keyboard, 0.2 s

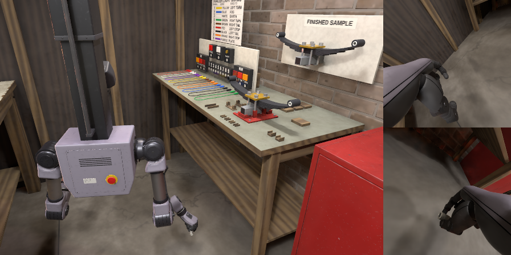R -6 1257 1202, 0 99 -11, 98 -2 -22, 5, tips 16 33 124, 22 59 125, 5 45 63, -12 43 55, -28 40 51. L -733 930 1370, 0 100 0, 9 0 -100, 38, tips 15 -10 115, 24 -82 117, 5 -43 74, -11 -40 66, -27 -38 59. Base. Camera 1353, 0 41 91, 100 1 0

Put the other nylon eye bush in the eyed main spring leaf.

R> a7 r32 s3 x5 thumb -2 -1 0 L> x1
